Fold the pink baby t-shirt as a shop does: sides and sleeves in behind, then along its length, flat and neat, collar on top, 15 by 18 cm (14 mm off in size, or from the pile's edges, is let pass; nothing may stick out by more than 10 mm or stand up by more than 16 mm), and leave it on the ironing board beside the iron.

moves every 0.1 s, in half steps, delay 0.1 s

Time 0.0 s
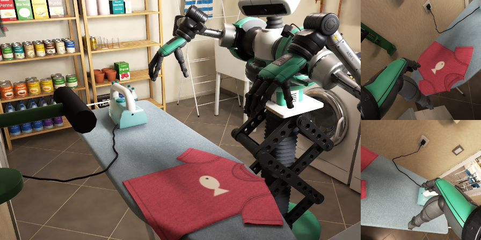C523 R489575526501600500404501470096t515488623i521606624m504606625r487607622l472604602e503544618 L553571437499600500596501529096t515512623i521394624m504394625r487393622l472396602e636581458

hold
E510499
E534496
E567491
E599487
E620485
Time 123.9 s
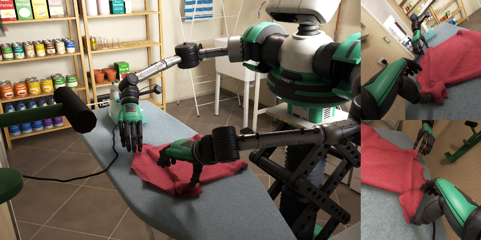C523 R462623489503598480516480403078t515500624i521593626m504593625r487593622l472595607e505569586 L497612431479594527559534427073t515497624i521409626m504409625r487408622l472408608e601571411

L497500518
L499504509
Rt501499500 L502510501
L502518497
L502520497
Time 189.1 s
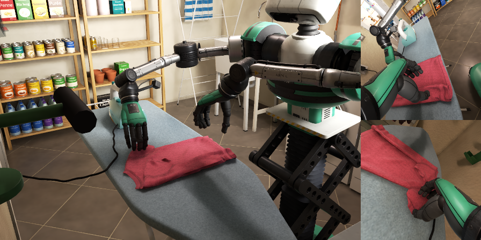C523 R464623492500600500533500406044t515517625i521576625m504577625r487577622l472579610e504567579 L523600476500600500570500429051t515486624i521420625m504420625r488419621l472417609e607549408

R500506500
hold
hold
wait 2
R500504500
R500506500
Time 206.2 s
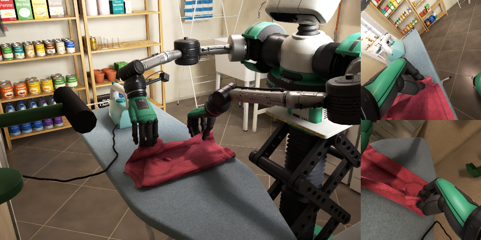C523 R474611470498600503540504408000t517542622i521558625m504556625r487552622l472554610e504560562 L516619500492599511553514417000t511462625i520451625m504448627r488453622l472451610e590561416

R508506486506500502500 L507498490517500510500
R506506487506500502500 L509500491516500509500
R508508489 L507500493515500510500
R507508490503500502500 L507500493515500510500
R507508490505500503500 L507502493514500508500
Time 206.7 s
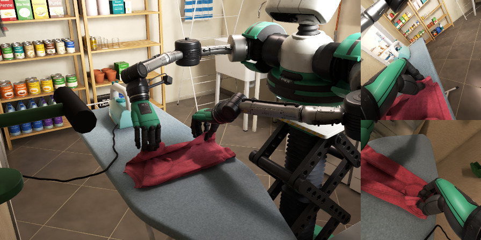C523 R476613467497600508540508409000t517542622i521558625m504556625r487552622l472554610e505560558 L518618498483595526551531420000t511462625i520451625m504448627r488453622l472451610e599568412

R506510487505500503500 L507504493513500506500
R506512487506500502500 L505504493513500506500
R507514490506500502500 L505506493513500506500
R505514489505500503500 L506508495511500508500
R505516489505500503500 L506508495511500508500
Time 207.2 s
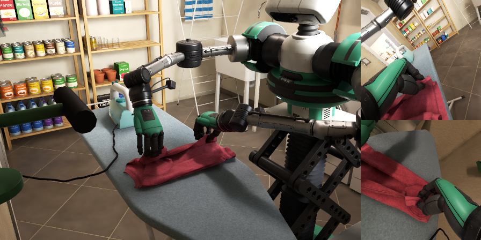C523 R478617464494599513540514409000t517542622i521558625m504556625r487552622l472554610e506561553 L519619496477590537549544424000t511462625i520451625m504448627r488453622l472451610e606576410

R507516490505500503500 L506508495510500507500
R503510495 L503506495
L501502498502500501500
hold
hold
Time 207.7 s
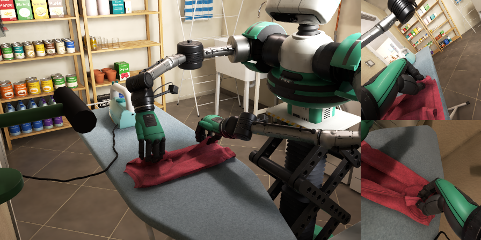C523 R479619463493598516539517410000t517542622i521558625m504556624r487552622l472554610e507561550 L520621495473587542547550427000t511462625i520451625m504448627r488453622l472451610e611581410

R501500506501500498500 L499500502
R500502510 L498500503
R500502510 L498500506
R500502510 L498498506503500500500
hold
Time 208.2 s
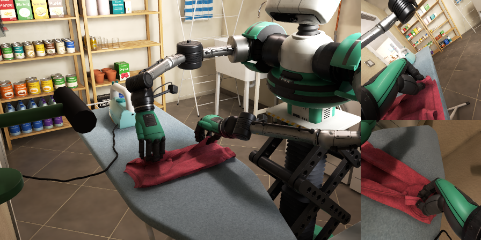C523 R479620464493598516540517410000t517542622i521558625m504556624r487552622l472554610e507561552 L519621496473587542547550427000t511462625i520451625m504448627r488453622l472451610e610581410

R500502503 L499500502500500500500
hold
R503500500i499490497
R504498498498502499500t500508497i499492498m500498499r500501500l500502500
R503498495t499498500i500498499m500502500r500506500l500505500
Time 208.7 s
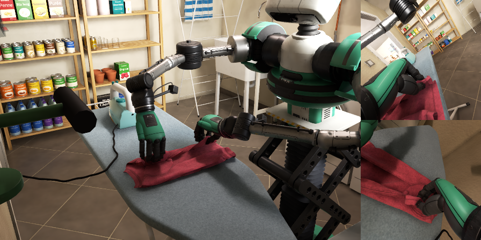C523 R479620465493598516539517410000t517542622i521558625m504556624r487552622l472554610e506562553 L519621497473587542547550427000t511462625i520451625m504448627r488453622l472451610e610582411

R505498493498500499500t499492502i500503500m500505501r500508500l499509500
R506500492497498498500t499492502l500506499
R506500492t499489502i500507501m500506501r500507500l501507500
R504498491496500499500t499495500i500503500m500502500r500503500l501503500
R504496491t500494500i500506500m500505500r500506500l500507500
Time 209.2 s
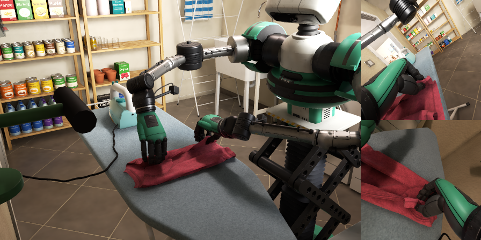C523 R480620463495599514540515409016t515531625i521562626m504562626r487562622l473564609e507562552 L519621497473587542547550427000t511462625i520451625m504448627r488453622l472451610e610582411

R505496493497500498500t500499500i500501500m500501500r500501500l500502500
R506494492497500498500t500494500i500506500m500506500r500506500l500506500
R504494491496500499500t500498500i500502500m500502500r500502500l500502500
R503492492494500498500t500495500i500505500m500506500r500506500l500505500
R502492497494500498500
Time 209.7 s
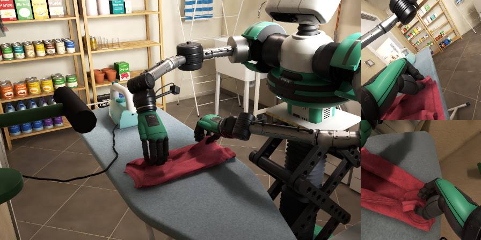C523 R482619460496599510540511409026t515526624i521568626m504567625r487568622l473570609e507563552 L519621497473587542547550427000t511462625i520451625m504448627r488453622l472451610e610582411

R500490500496500499500l500503500e497492508
R500488503497500498500
R500486503495500497500
R500486503494500498500m500499500r500499500
R499484504494500498500
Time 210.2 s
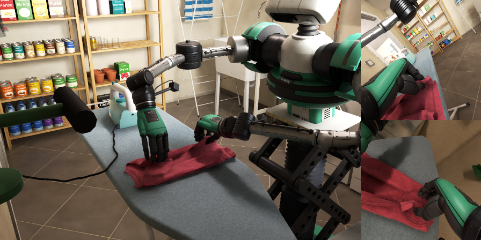C523 R482616460498600505540506409033t515523624i521571626m504571626r487572622l473573609e506562553 L519621497473587542547550427000t511462625i520451625m504448627r488453622l472451610e610582411

R498482506495500497500i500499500l500499500
R500480507495500497500t500501500
R499480509494500498500
R498486506
hold
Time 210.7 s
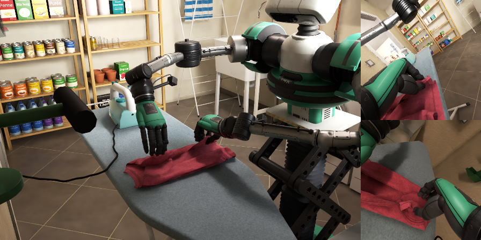C523 R481611462500600500540500408031t515524624i521570626m504570625r487571622l472573609e505561558 L519621497473586542547550427000t511462625i520451625m504448627r488453622l472451610e610582411

hold
hold
R496500512498498499500t500503500i500498500m500499500r500498500l500498500
R491500523497498498500t501507498i500496499m500498499r500496500l500496500
R488500528497498498500t500501500i500499500m500499500l500497500
R489500526497496498500t500505499i500496499m500498499r500496500l500497500
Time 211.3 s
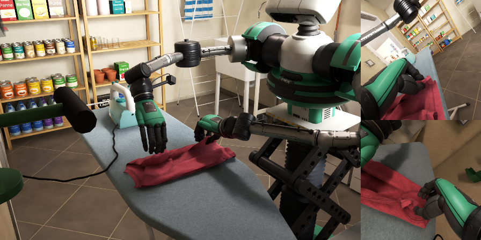C523 R480611464501600499541499409027t515527624i521568625m504569625r487569622l472571609e505562560 L519621497473586542547550427000t511462625i520451625m504448627r488453622l472451610e610582411

R490502525497496498500t500498501i500499500m500499500l500498500
R492502521497496500500t500502500i500496500m500496500r500497500l500496500
R493502520497498500500t500502501l500497500
R494504518497496498500t500503500i500496500m500496500r500496500l500496500
R493506517t500504500i500497500m500496500e501500513
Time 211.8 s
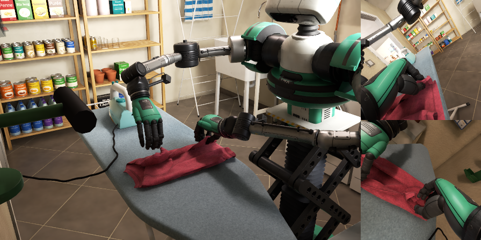C523 R478612470502600496543496410020t515529624i521564625m504565625r487564622l472566609e504564565 L519621497473586542547550427000t511462625i520451625m504448627r488453622l472451610e610582411

R493508517498496499500t500504500i500496500m500496500r500496500l500496500
R494512515498496499500t500504500m500496500
R495518514498498499500t500501500i500499500m499500500r500497500l500497500
R497518510498498499500t500508498i500496499m500498500
R500516507498498499500t500502500i500498500m500496500
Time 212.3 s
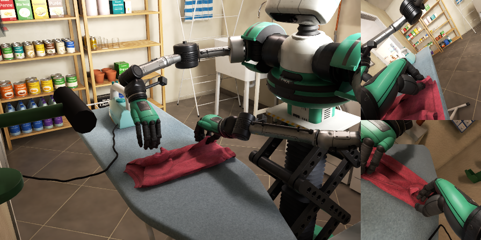C523 R476615474503600494546493412010t515535624i521559625m504560625r487559622l472561609e504565568 L519621497473587542547550427000t511462625i520451625m504448627r488453622l472451610e610582411

R500514503498498499500t500503499i500498500m500499500
R501514498500498500500t500498501m500499500
R503514495500498500500t500502500i500499500m500499500
R505514493500498500500t501509497i500496498m500497499
R505512493500498500500t500501500i500499500m500499500
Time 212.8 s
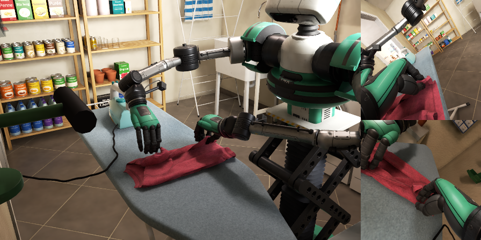C523 R476619474504600493548492413005t515538624i521556625m504558625r487558622l472560609e504568568 L519621497473587542547550427000t511462625i520451625m504448627r488453622l472451610e610582411

R503510492t499496501i500501501
R503508492i500502501
R503508495
R503508495
R503506495
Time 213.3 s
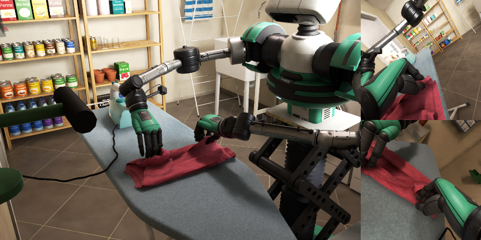C523 R477622473504600493549492413004t515537624i521556625m504557625r487558622l472560609e504569566 L519621497473587542547550427000t511462625i520451625m504448627r488453622l472451610e610582411

R503506495
R503504495
hold
hold
hold
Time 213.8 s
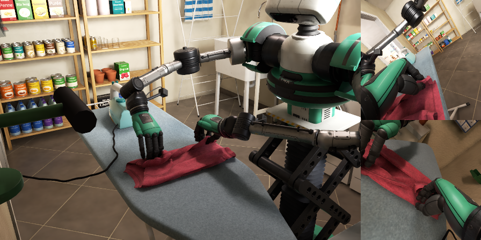C523 R478623471504600493549492413005t515537624i521557625m504557625r487558622l472560609e505570565 L519621497473587542547550427000t511462625i520451625m504448627r488453622l472451610e610582411

hold
R502502501
R503502500499498502500
hold
R500502500
hold
Rt500498500i500503500m500502500r500502500l500502500
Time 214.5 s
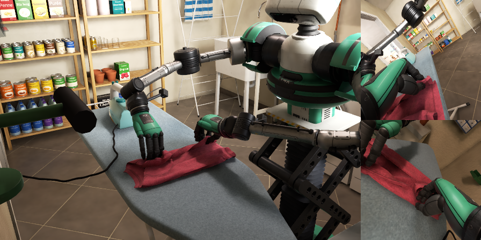C523 R478624471504600493549492413005t515537624i521556625m504557625r487558622l472560609e505570565 L519621497473587542547550427000t511462625i520451625m504448627r488453622l472451610e610582411

R501500498m500503500
R503500495t501498500i500503500
R503500495t501495501i500505501m500505501r500503500l500503500
R503502495
R503502495t500493500i500507500m500507500r500505500l500504500
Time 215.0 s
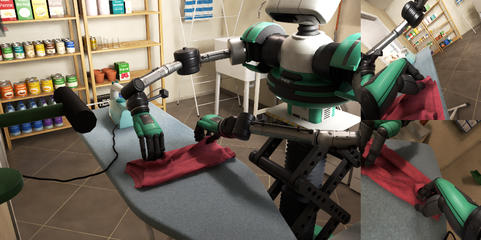C523 R478624471504600493549492413013t515533625i521561625m504561625r487561622l472563609e505570565 L519621497473587542547550427000t511462625i520451625m504448627r488453622l472451610e610582411

R503500495t500497500i500504500m500504500r500501500l501501500
R505500493t500493499i501508500m500508500r500505500l501505500
R503500492r500503500l500503500
R502502494t500492499i500509500m500508500r500506500l500506500
R502502497t500496500i500507500m500506500
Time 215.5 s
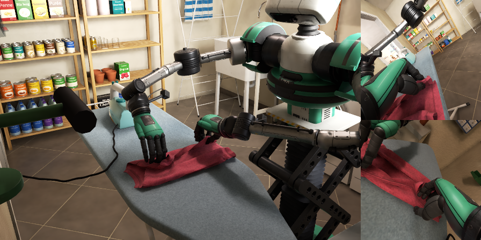C523 R479624469504600493549492413030t515524624i522569625m504570625r487566622l473568609e505570564 L519621497473587542547550427000t511462625i520451625m504448627r488453622l472451610e610582411

R503500495i500508499m500507500r500505500l500505500
R503500495t500498500i500508499m500507500r500506500l500506500
R503500495t500498500i500506500m500506500
R503502495t500496500i499506500m500506500r500505500l500505500
R505500493i499504501
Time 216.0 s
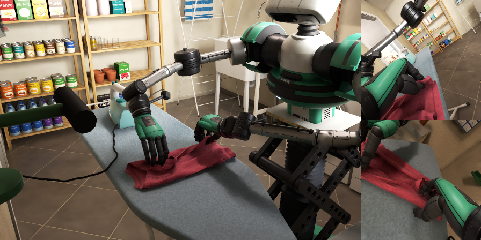C523 R480624468504600493549492413045t515520624i521579624m504579625r487575622l473576609e505571563 L519621497473587542547550427000t511462625i520451625m504448627r488453622l472451610e610582411

R502500494t500495500i500505500m500504500r500504500l500504500
R502500494r500503500l500503500
R503502495t500496500i500503500m500503500r500504500l500504500
R503502495t500497501i500503501m500503501r500504500l500504500
R503502495t500496501m500503501r500504500l500504500
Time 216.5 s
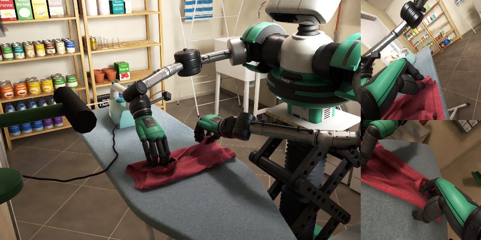C523 R481625466504600493549492413056t515514624i521585625m504584625r487580622l472583610e505571562 L519621497473587542547550427000t511462625i520451625m504448627r488453622l472451610e610582411

R503502495t500495500i500503500m500504500r500504500l500504500
R503502495t500495500m500504500r500504500
R503502495t501493500i500504500m500505500r500504500l501502500
R503502495l500502500
R502502497t501492499i500505500m500506500r500504500l500504499
